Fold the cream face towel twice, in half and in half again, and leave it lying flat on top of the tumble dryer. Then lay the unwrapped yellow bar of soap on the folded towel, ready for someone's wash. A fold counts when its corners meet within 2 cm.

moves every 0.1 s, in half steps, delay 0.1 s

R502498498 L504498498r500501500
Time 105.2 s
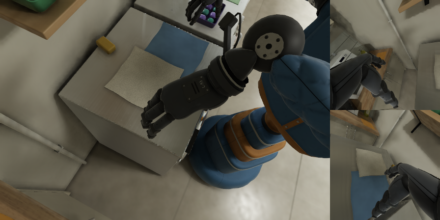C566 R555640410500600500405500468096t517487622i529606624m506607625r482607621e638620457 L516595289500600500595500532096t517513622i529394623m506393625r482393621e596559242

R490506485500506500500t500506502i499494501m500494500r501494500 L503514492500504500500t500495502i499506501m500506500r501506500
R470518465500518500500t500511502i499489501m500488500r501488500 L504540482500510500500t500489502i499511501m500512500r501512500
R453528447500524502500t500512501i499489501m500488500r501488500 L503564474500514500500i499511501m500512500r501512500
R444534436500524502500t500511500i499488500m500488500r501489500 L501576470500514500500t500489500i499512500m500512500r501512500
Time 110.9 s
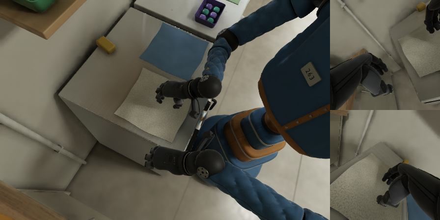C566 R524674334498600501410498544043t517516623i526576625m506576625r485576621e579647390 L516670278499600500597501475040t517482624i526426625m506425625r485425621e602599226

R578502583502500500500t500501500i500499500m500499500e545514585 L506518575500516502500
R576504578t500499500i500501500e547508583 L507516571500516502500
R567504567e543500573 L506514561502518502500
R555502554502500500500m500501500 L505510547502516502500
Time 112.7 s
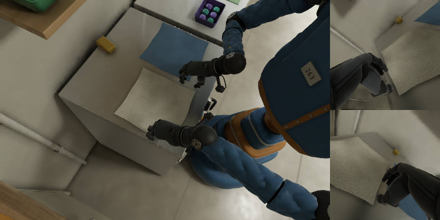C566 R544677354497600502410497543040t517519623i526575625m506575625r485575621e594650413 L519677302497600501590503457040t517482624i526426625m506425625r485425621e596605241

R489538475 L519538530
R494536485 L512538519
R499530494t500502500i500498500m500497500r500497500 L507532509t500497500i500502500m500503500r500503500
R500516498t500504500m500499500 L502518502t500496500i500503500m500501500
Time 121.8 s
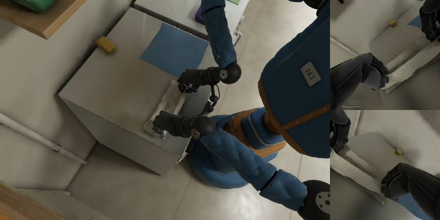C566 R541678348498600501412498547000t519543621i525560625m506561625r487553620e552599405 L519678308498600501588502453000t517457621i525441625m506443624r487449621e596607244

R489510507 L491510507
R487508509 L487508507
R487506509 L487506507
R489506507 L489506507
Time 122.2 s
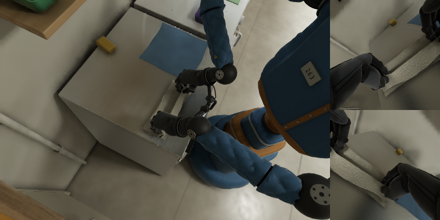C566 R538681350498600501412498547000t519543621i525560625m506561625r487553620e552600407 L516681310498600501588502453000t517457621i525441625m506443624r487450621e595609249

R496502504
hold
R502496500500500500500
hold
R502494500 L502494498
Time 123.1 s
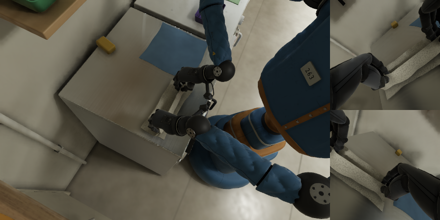C566 R536675351498600501412498548000t519543621i525560625m506561625r487553620e552595409 L514676310491600504588510453000t517457621i525441625m506443624r487450621e595608246

R470436519 L472434515510500517500
R461442522 L464444520508500517500
R455460527 L457460526510500517500
R449478529 L453478525510500517500
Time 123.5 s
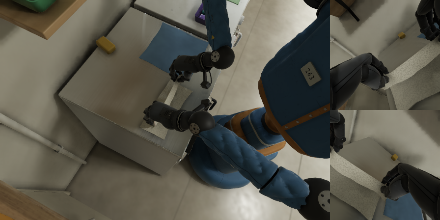C566 R529663355499600501412498547000t519543621i525560625m506561625r487553620e554588417 L507663315479597511586524454000t517457621i525440626m506443624r487450621e594605248

R455500525e506490517 L457502524510500517500
R464518520 L466518519508500517500
R476530514 L481530510505500513500
R489532507 L491532505
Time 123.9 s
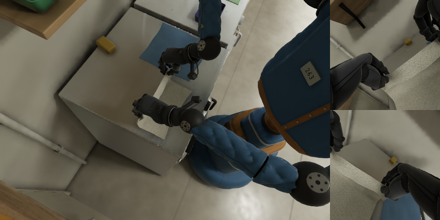C566 R519665360499600501412499548000t519543621i525560625m506561625r487553620e555588419 L497665320468593517582536456000t517456621i525440626m506443624r487450621e594610257

R498520502 L498520502
hold
hold
hold
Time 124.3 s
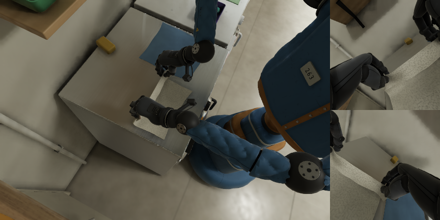C566 R518668361499600501412498548000t519543621i525560625m506561625r487553620e555589419 L496669321467593518581538456000t517456621i525440626m506443624r487450621e594611260

R504498500 L506498497
R506498499 L508498497500500498500
R515500494498500498500 L515498494497496492500
R528502487498502496500 L525498489493494487500
R536506480497502494500 L536504484492494483500
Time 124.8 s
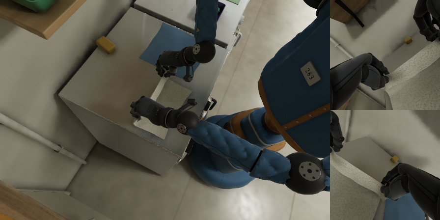C566 R520669360500600500412500548000t519543621i525560625m506561625r487553620e555590418 L498669320470594516584533457000t517456621i525440626m506443624r487450621e593610258

R541512476497500494500 L541510478492494483500
R541518478497500494500 L541516478492494483500
R541522478e494514481 L538522480492494481500
R536524482498500496500e494512479 L534524481492494481500
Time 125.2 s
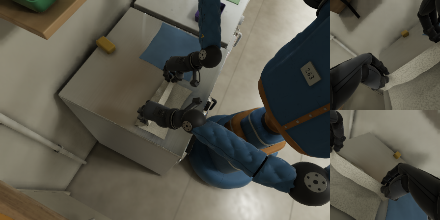C566 R527672356504600498413504548000t519543621i525560625m506561625r487553620e554592416 L505672316480598509588522459000t517457621i525440626m506443624r487450621e594609254

R530524483497500494500 L530524483492494483500
R523522488497502494500 L523520488492494483500
R517520492497502494500 L519518494494494483500
R511516495 L511514495495496489500
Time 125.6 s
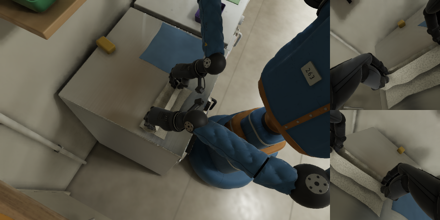C566 R534678352508600496413509549001t519543621i525560625m506561625r487553620e553596413 L511678312495600502593505463000t517457621i525441625m506443624r487450621e594609255

R506512499 L506512497
R502506498 L504506498
hold
R502498500
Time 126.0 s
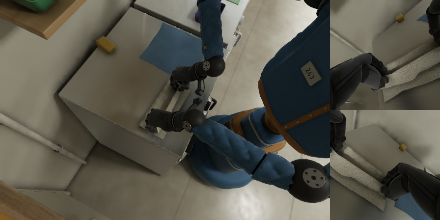C566 R534681352510599495414511549000t519543621i525559625m506560625r487553620e553597412 L512681312498600500593502464000t517457621i525441625m506443624r487450621e594609256

hold
hold
hold
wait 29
R506494497t502523489i498481492 L506494497t504476488i498522491m500510496r500499500e502508498
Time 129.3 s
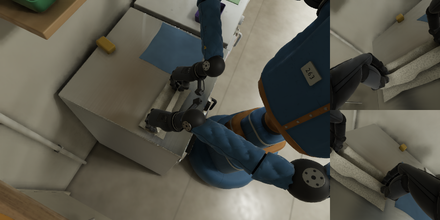C566 R534681352510599495413511549000t519543621i525559625m506561625r487553620e553597413 L512681312498600500593502463000t517457621i525441625m506443624r487450621e594609256

R508492497t501513495i499487495m500492496r500503501 L508492497t502486494i499515494m500506497r500496500e505510492
R509492495t499497501i500497499m500498499r499507501 L511492495t500503500i500503498m500499499r499493500e501506492
R509492495t498490502i500501499m500500499r499508500 L510492497t500508502i500500499m500498500r499492500e501502492
R509492495t498485502i500505499m500504499r499508500 L508492497t500515502i501494499m500493500r499492499
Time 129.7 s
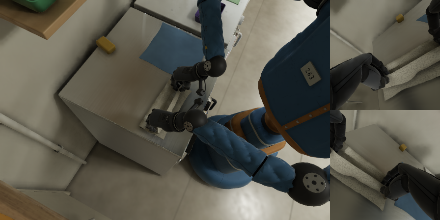C566 R535680351510599495414511549004t518539622i525559625m506560625r486559621e553597412 L513680311498600500593502463003t517461622i525441625m506441624r487444621e594611254

R509494495t498489502i500503500m500502499r500503500 L510494497t500511502i500497500m500496500r500495500
R509496495t499491501i501507501m500506500r499506500 L510494497t500510501i501493500m500493500r499492500
R509496495t500497500i500503500m500503500r500504500 L510496497t500502500i500498500m500498500r500496501
R509496495t501495500i501507500m500507500r499508500 L511498495t500505500i501493500m500493500r499492500
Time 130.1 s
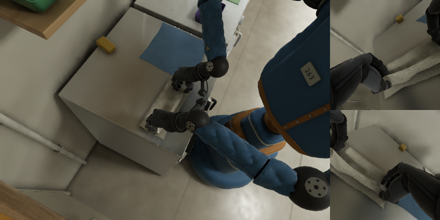C566 R537679350510599495414511549021t516527624i525565625m506565624r486564621e553597412 L514680311498600500593502464021t517472624i525436624m506435624r486436621e595610252

R509498495t501499500i500501500m500502500r500502500 L510498497t500501500i500498500m500498500r500497500
R509498495t500494500i501506500m500506500r499506500 L510496497t500506500i501493500m500493500r499493500
R509496495t500498500i500502500m500502500r500502500 L510496497t500502500i500498500m500498500r500498500
R509496495t500493500i501507500m500507500r499507500 L511496495t500507500i501493500m500493500r499493500
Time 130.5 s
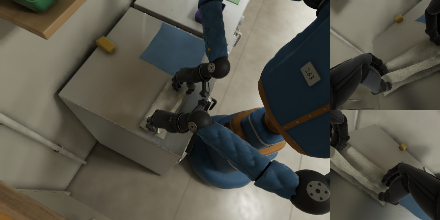C566 R538679349509599495414511549032t517523624i526571625m506571624r485571621e553598411 L516680310498600500593502464031t517477624i526429625m506429625r485429621e595610250

R508496497t500494500i501506500m500506500r499506500 L508496497t500507500i501494500m500494500r499494500
R506496499 L506496497
R504496498 L504496498
hold
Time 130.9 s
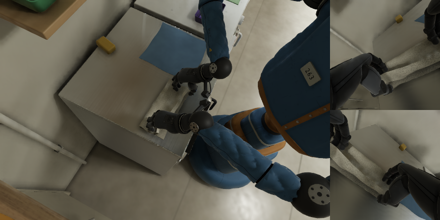C566 R539679349509599495413511549043t517517624i526577625m506577624r485577621e553598411 L517679310498600500593502463044t517483624i526423625m506423625r485423621e596610249

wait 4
Re496498498 L504496498e498504498
Re496502500 Le496508496
Re496508502 L502496498e495512493
R502494500e496512504 Le493512493
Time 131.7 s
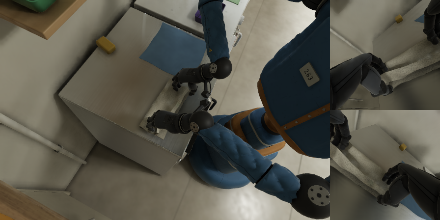C566 R539679349510599495414511549043t517517624i526577625m506577624r485577621e552598411 L517679310498600500593502464044t517483624i526423625m506423625r485423621e595612247

Re496514504 Le493514491
Re494516503 L504494498e493516489
Re494518503 Le491516489
R502496498e493520505 Le489518489
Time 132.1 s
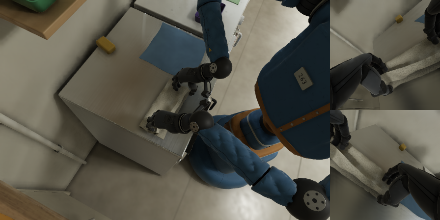C566 R539679349509599495413511549043t517517624i526577625m506577624r485577621e551602412 L517679310498600500593502464044t517483624i526423625m506423625r485423621e593615244

Re493522505 Le489520489
Re492522503 Le489522489
Re492522503 L502494500e489522489
Re491522505 Le489522489
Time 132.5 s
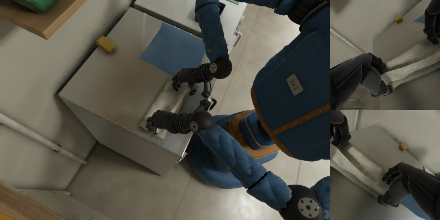C566 R539679349509599495413511549043t517517624i526577625m506577624r485577621e550606413 L517679310498600500593502464044t517483624i526423625m506423625r485423621e591620241

Re492522503 Le489520489
Re492524503 Le489522491
Re492524503 Le489522491
Re492522501 Le487522491
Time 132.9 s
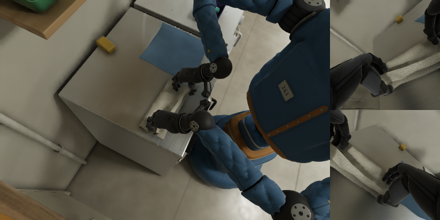C566 R539679349510599495413511549043t517517624i526577625m506577624r485577621e548611415 L517679310498600501593502464044t517483624i526423625m506423625r485423621e589624239

Re490524501 Le487522491
Re490526501 L502498498e487524491
Re490524501 Le487524493
Re490524501 Le487522493
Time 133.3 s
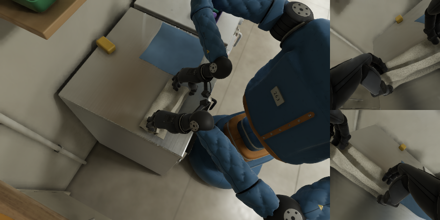C566 R539679349509599495413511549043t517517624i526577625m506577624r485577621e546617415 L517679310498600500593502464044t517483624i526423625m506423625r485423621e586629236

Re490524499 L504496500e487522493
Re490524499 Le486524495
R502500500e492520499 Le488520495
Re492514499 L502498498e490516497
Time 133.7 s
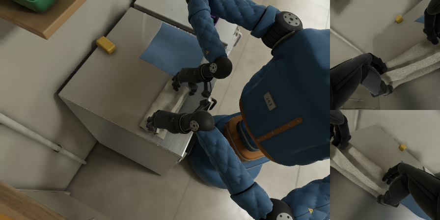C566 R539679349509599495413511549043t517517624i526577625m506577624r485577621e544621415 L517679310498600500593502464044t517483624i526423625m506423625r485423621e584633234

Le492512499
hold
R502498498e496508498 L502498500e496508502
hold
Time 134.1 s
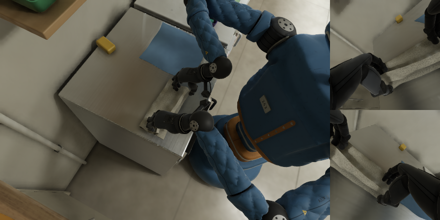C566 R539679349509599495413511549043t517517624i526577625m506577624r485577621e544622415 L517679310498600500593502464044t517483624i526423625m506423625r485423621e583635234

hold
hold
hold
hold
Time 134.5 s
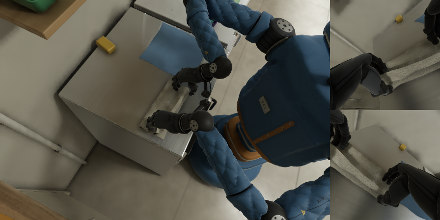C566 R539679349509599495413511549043t517517624i526577625m506577624r485577621e543623415 L517679310498600500593502464044t517483624i526423625m506423625r485423621e582635234

hold
L497484492512496501500t500505500i500496500m500495500r500495500
L490468483526492501500t500510500i501490500m500490500r499490500
L482462476532490501500t500514500i501486500m500487500r499486500
L474462475532490503500i501490500m500490500
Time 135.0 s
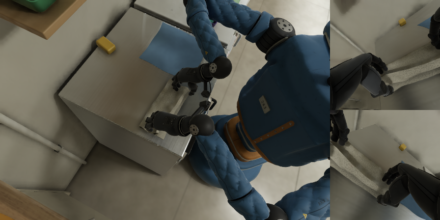C566 R539679349510599495413511549043t517517624i526577625m506577624r485577621e543623415 L516676309498600510594505467052t517488624i527419625m506418625r484419621e584636230

L467470472530490503500
L463484470530490501500
L459496466530490501500
L459504466532490503500
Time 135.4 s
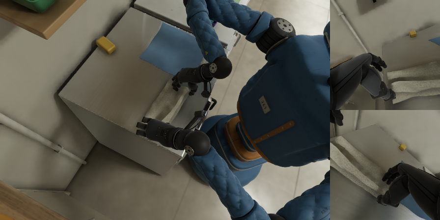C566 R539679349510599495413511549043t517517624i526577625m506577624r485577621e543623415 L507670303494594534596514477073t517498624i528409625m506409625r483409621e588642224

L459510468532488503500
L463516472530488503500
L470524481530490503500
L481534488530490503500
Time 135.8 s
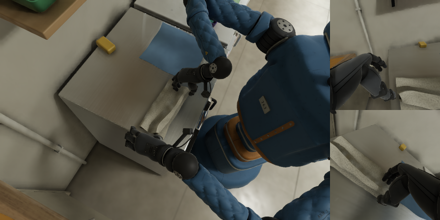C566 R539679349510599495413511549043t517517624i526577625m506577624r485577621e543623415 L498673297489583554597520489073t517498624i528409625m506409625r483408621e590650223

L494536497530488503500
L506532505528490503500
L509524509518494502500
L507518511
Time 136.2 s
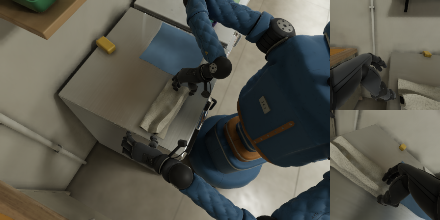C566 R539679349510599495413511549043t517517624i526577625m506577624r485577621e543623415 L496679297484571568597522500073t517498624i528409625m506409625r483408621e594659223

hold
L504502502
hold
hold
hold
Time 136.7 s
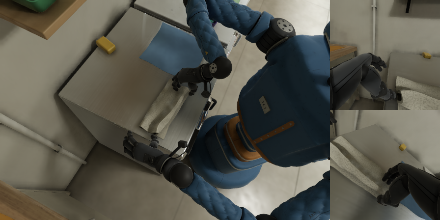C566 R539679349509599495413511549043t517517624i526577625m506577624r485577621e543623415 L497682299483569570597523501073t517498624i528409625m506409625r483408621e594661223

L509500513
L514502524
L515502526
L518498522
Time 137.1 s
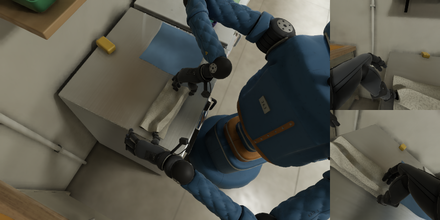C566 R539679349510599495413511549043t517517624i526577625m506577624r485577621e543623415 L498683302483569570597523501073t517498624i528409625m506409625r483408621e594663224

L522498516
L527498509
L531498495
L534496485
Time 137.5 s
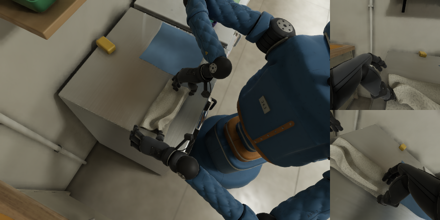C566 R539679349510599495413511549043t517517624i526577625m506577624r485577621e543623415 L503683304483569570597523501073t517498624i528409625m506409625r483408621e597665223

L536496482
L536498480
L537498476
L535496476
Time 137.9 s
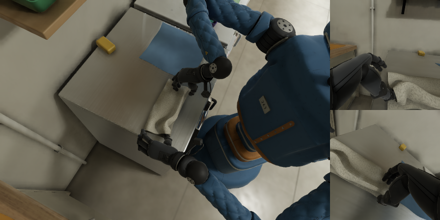C566 R539679349510599495413511549043t517517624i526577625m506577624r485577621e543623415 L511683299483569570597523501073t517498624i528409625m506409625r483408621e603666216

L531490473
L523484470
L510470467
L494456463
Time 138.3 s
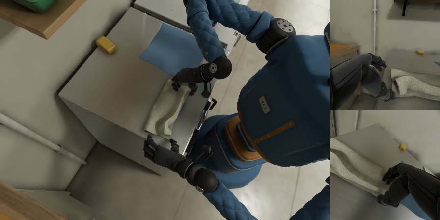C566 R539679349510599495413511549043t517517624i526577625m506577624r485577621e543623415 L515680293483569570597523501073t517498624i528409625m506409625r483408621e607664210

L481450466
L475454471
L482472484
hold
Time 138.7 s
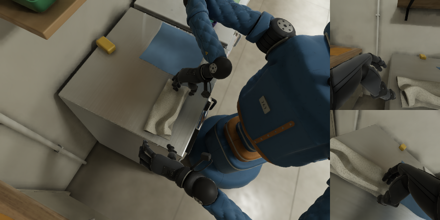C566 R539679349509599495413511549043t517517624i526577625m506577624r485577621e543623415 L511671287483569570597523501073t517498624i528409625m506409625r483408621e606658208

hold
L504496500
R500494498t500498500i500502500m500502500r500502500 L502496496
R494482485496498496500t500492500i501507500m500508500r499507500e499484492 L495494473
R485468468493496491500t500491500i501509500m500509500r499509500e499464488 L490492447
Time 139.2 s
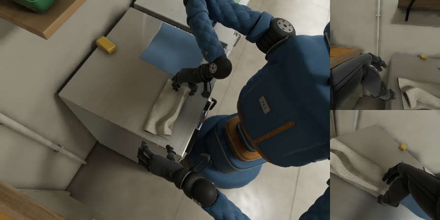C566 R538678348511599494413512548048t517515624i526579625m506579624r484580621e543622415 L510671285483569570597523501073t517498624i528409625m506409625r483408621e605657208

R479470454491496489500e498454480 L486490426
R473478447491494489500e495464469 L484486424
R470490444491494489500 L485490430
R470502444491496489500 L488490442
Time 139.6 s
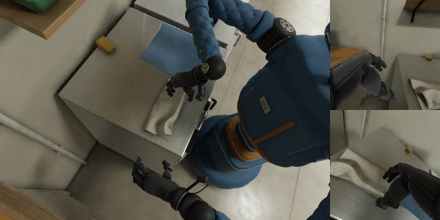C566 R533673337520597488413523544061t517508624i527586625m506586624r484586621e542615409 L506669269483569570597523501073t517498624i528409625m506409625r483408621e608654204

R473520449491496491500 L493492467
R480532460491496491500 L501496490
R490534479 L504496500
R501528492
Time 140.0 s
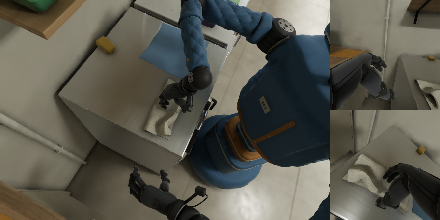C566 R528679328527595484414531540062t517508624i527586625m506586624r484586621e540619404 L505669264483569570597522501073t517498624i528409625m506409625r483408621e609654204

R521516490
R538504482
R549498475500502500500
R557498474
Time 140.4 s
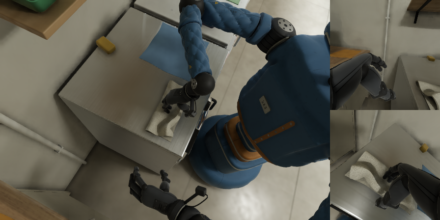C566 R535682324526595484414531541062t517508624i527586625m506586624r484586621e538620399 L505669264483569570597523501073t517498624i528409625m506409625r483408621e609654204

R559498474500502500500e492494459
R557498472e492494459
R557498472500502498500e495496453
R557498474500502498500 L502496500
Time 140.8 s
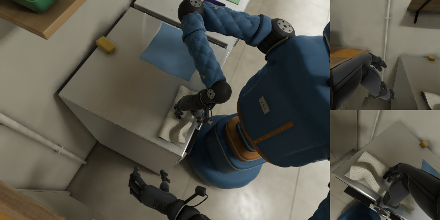C566 R547682318526595484415531542062t517508624i527586625m506586624r484586621e537619390 L505669264483569570597523501073t517498624i528409625m506409625r483408621e609654203

R553498477500502500500
R542498480
R525498489
hold
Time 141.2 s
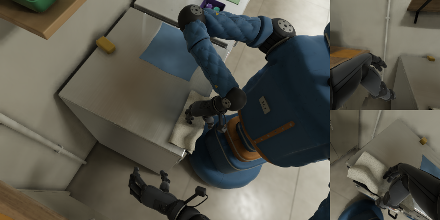C566 R555682314526595483415530543062t517508624i527586625m506586624r484586621e537619383 L505669264483569570597523501073t517498624i528409625m506409625r483408621e609654204

hold
hold
Ri500499501
hold
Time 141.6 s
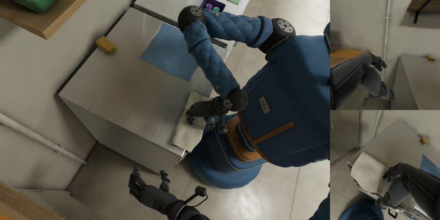C566 R555682314526595483415531543062t517508624i527586625m506586624r484586621e537619382 L505669264483569570597523501073t517498624i528409625m506409625r483408621e609654204

Rm500501501 L502498504
hold
hold
Ri500500499
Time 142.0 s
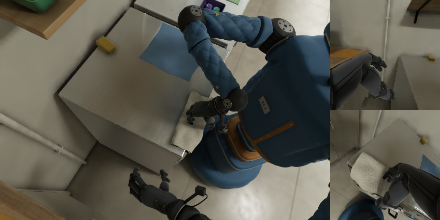C566 R555682314526595483415531543062t516508624i527585626m506586625r484586621e537619382 L505669265483569570597523501073t517498624i528409625m506409625r483408621e609654204

hold
Ri500501499
hold
Rm500500499
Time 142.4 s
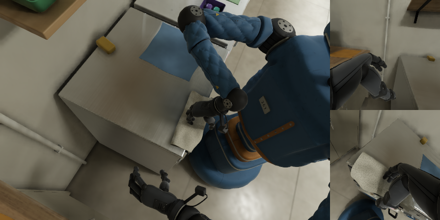C566 R555682314526595483415531543062t516508624i527586624m506586625r484586621e537619382 L505669265483569570597523501073t517498624i528409625m506409625r483408621e609654204

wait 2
Rm500501500
hold
R500500502498502500500
R502500502496504502500
